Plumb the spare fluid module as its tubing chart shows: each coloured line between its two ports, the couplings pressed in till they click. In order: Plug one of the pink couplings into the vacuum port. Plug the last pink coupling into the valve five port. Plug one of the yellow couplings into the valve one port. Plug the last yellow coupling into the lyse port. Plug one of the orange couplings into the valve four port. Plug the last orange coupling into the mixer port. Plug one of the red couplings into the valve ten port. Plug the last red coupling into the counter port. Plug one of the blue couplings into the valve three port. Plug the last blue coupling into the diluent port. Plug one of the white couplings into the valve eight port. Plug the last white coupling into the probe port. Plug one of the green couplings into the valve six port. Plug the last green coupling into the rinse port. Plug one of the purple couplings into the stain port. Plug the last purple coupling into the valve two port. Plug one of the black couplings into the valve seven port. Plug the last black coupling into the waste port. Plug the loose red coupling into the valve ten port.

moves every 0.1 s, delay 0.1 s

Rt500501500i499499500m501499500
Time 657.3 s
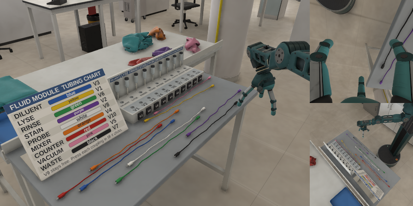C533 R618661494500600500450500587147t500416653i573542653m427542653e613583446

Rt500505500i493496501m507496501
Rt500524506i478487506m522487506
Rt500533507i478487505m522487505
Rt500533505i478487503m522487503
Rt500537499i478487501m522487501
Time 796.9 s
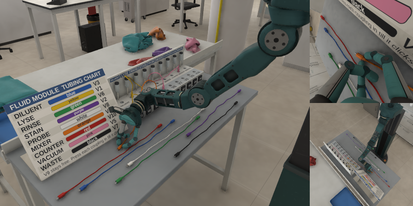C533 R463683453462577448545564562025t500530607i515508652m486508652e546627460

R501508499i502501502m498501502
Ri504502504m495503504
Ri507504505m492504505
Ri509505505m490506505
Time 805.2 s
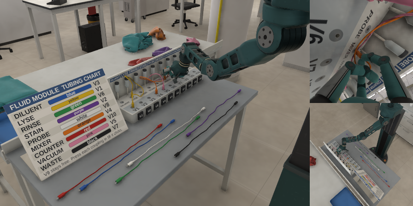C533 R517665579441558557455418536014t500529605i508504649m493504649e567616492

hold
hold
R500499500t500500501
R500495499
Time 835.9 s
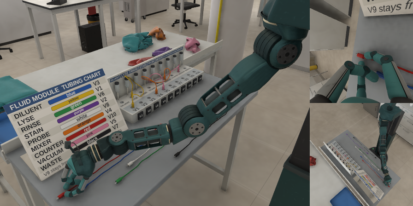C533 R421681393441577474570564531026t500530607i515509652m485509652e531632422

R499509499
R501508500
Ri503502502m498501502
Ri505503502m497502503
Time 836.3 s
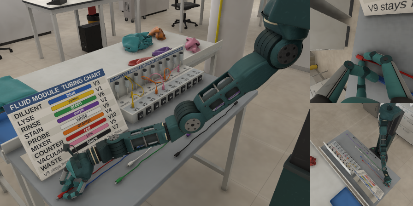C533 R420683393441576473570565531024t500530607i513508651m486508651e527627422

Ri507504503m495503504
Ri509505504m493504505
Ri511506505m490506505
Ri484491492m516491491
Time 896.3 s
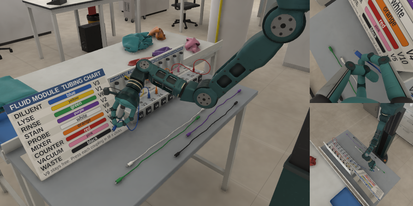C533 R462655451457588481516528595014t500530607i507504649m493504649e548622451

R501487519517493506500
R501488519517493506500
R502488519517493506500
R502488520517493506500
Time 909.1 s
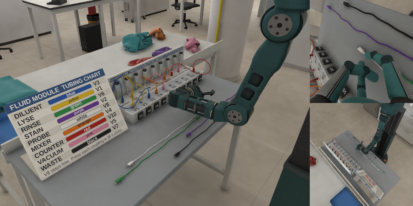C533 R557677515544577547448564444027t500530607i515509652m484509653e576634441

hold
hold
R505506505
R509513509
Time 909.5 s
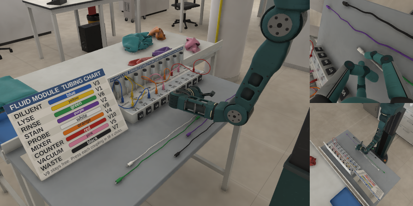C533 R557678515544577547448564444027t500530607i515509652m484509653e576634441

R509514507
R504512504
R501510502
R500508500
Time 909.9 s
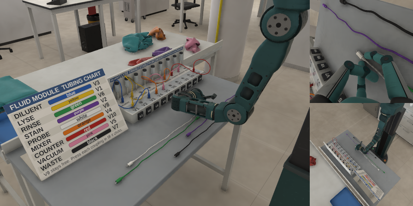C533 R560683518544576547448565444025t500530607i514508652m486508652e576634442

Ri503502502m497502502
R501507500i506503503m495503503
Ri509505504m492505504
Ri512507506m489506506
Ri495497501m505497501
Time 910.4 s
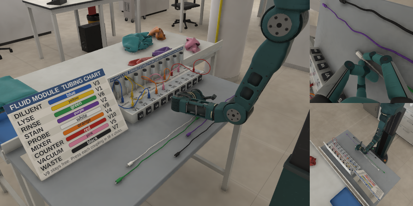C533 R560684518544576548448565445022t500530607i512507651m487507651e576634442

Rt500500499i483490489m517490489
Rt500500498
Ri488493491m512493491
Ri490495494m510495494
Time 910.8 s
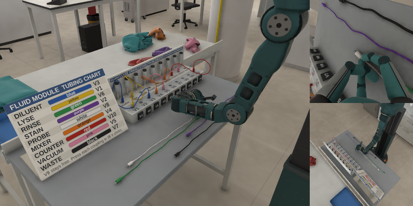C533 R560684518544576548448565444015t500530606i508505649m492505649e576634442

Rt500500501
Ri491495495m509495495
hold
hold
hold
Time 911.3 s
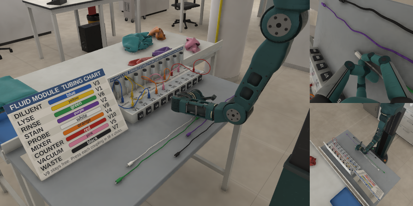C533 R560684518543576548448565444016t500530606i508505649m492505649e576634442

R501493499
R500482499
R498473499t500499499i490494494
R498473498i488493493
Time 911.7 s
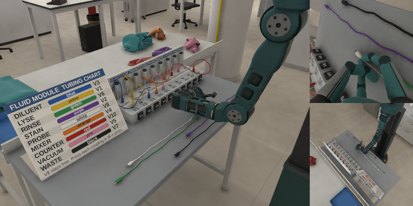C533 R560680518543577547448564444016t500530606i509505649m491505649e577634441

R499482498i487493492
R500493499
Rt500501501i487493492
Rm510494494
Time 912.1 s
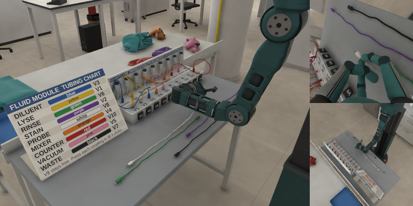C533 R560673517543577547448564444015t500529605i507504649m491505650e578635440

hold
R501494504500502503500
R502485510500504508500
R502478516501506513500
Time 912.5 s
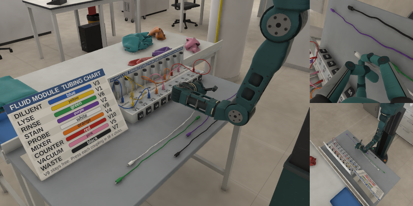C533 R560672519542578546445563445015t500530606i506504648m491505650e577634441

R503475519501508516500
R504474521501508517500
R504475521502508517500
R504476521502508517500
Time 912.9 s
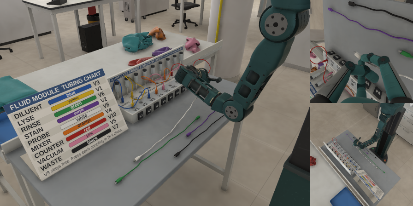C533 R561662527528586544426548452015t500530606i506504648m491505650e576634445

R504476521501509517500
R504477521501508517500
R504479521501508517500
R504480521501508517500
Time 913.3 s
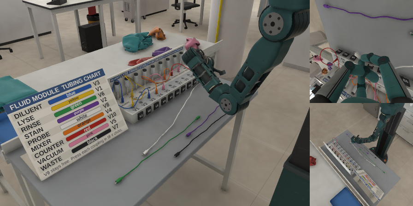C533 R562652535511590543411528463015t500530606i506504648m491505650e575632453

R503480521501508517500
R502481521501508518500
R501483521501508518500
R501485521501508517500
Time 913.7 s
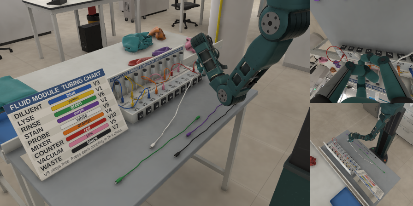C533 R563644544492589544403504474015t500530606i506504648m491505650e574628463

R499487521501508517500
R497489522500508517500
R496490522500508517500
R495493522500508517500
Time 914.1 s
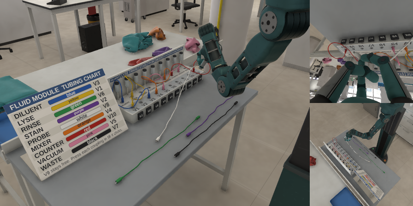C533 R561639554476585547403480486015t500530606i506504648m491505650e576624472

R494495521499508518500
R493496520498508517500
R492497519498509517500
R491499517497509517500
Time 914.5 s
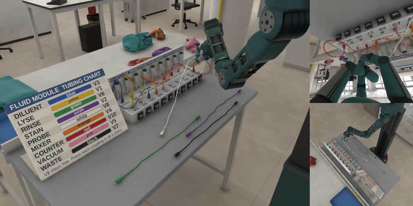C533 R558636563461578549410456498015t500530606i506504648m491505650e578620479

R491499515496509516500
R490499514496509516500
R490501513496509516500
R490502512495509516500
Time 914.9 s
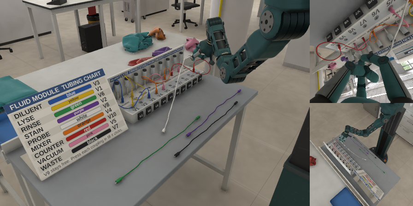C533 R554636569450570551424436512015t500530606i506504648m491505650e580616484

R489503511494509516500
R489505510494510516500
R490508509494510515500
R490512508495508514500
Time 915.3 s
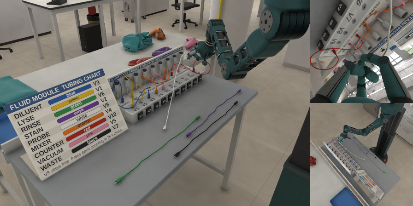C533 R549638574442562554443423528015t500530606i506504648m491505650e581614488

R491518507496507512500
R493529506497505508500
R495541505
R496541504500501502500
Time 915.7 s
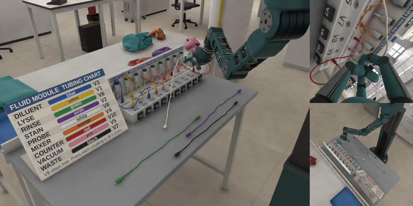C533 R545647577438556556458417537015t500530606i506504649m491505650e582614488

R497533503
R499522502500500500500
R500515501
R500508501
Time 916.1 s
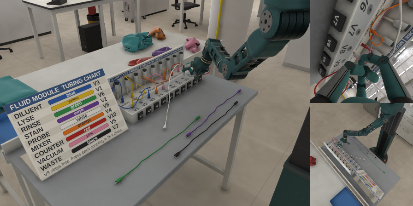C533 R544660579438555556459416537015t500530606i506504649m491505650e582614487

hold
hold
hold
hold
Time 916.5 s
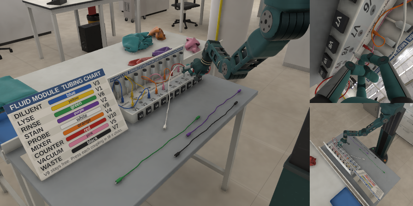C533 R544661579438555556459417537015t500530606i506504649m491505650e582614488

R500502500498500505500
R500504501497501509500
R500505503498501507500
R498505504499500503500
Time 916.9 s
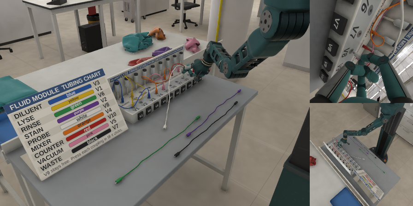C533 R544662579434552555466415540015t500530606i506504649m491505650e583613489

R498505505
R498505505
R498505505
R498505504
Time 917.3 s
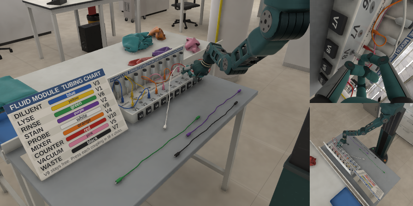C533 R543665581433551554467414540015t500530606i506504649m491505650e583610492

R499504502
R500505499
hold
hold
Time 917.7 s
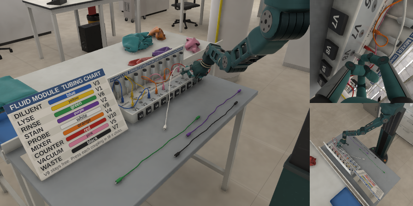C533 R543666582433551555467414539015t500530606i506504649m491505650e583608493

hold
hold
R501506499
R501509499
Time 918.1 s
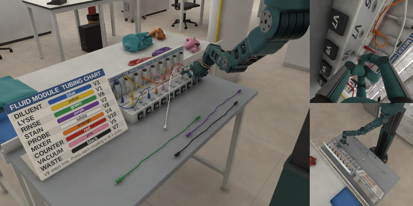C533 R543666582433551555467414539015t500530606i506504649m491505650e583608493

R501511498
R502513498
R502513498
R501510499
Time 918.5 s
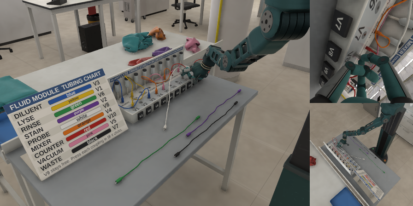C533 R543667582433550555468414539015t500530606i507504649m491505650e583608494

R500507499
R500505500
R499504500
hold
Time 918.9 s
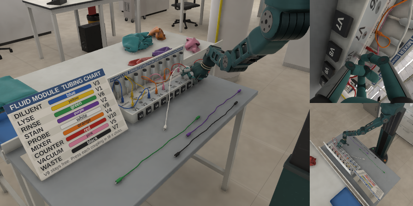C533 R543667582433550555468414539015t500530606i507504649m491505650e583608494

hold
R499501500
R499497500
hold
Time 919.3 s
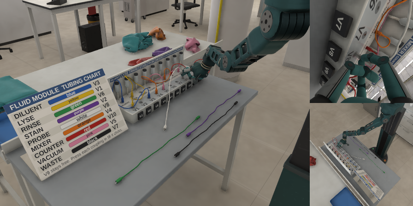C533 R543667582433551555467414540015t500530606i506504649m491505650e583608494

hold
hold
R500498500t500499499i506504501m495503499
Ri509505499m491505499
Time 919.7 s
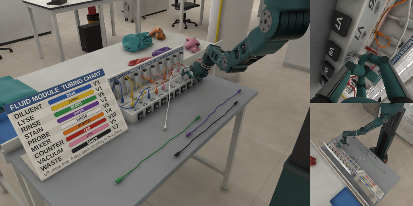C533 R543667582434551554467415540014t500530606i506504649m491505650e583608493

Rm491505499
Ri510506500m490506500
Rt500500501i506503503m497502502
Rt500501501i502501504m501499503
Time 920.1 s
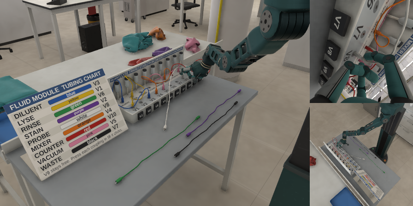C533 R543666582434551555467414540029t500529605i516509648m481511648e583608493

Ri499499503m504498503
Ri498499502
Ri498499501m502499501
hold
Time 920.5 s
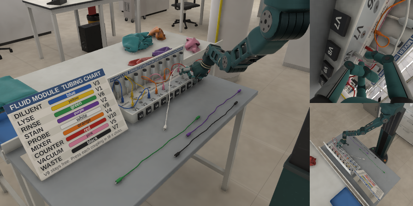C533 R543667582434551555467414540028t500530606i516509652m484509652e583608493

hold
R508493493
R517485486
R525475479
R528465477
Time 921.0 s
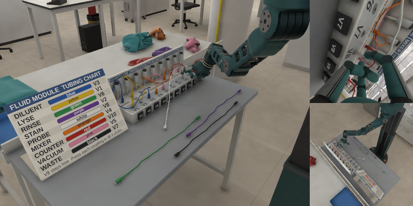C533 R546664579434551554467415540027t500530606i516509652m484509652e585613489

R523455481
R514450487500500501500
R503454489499502504500
R493462488497505506500
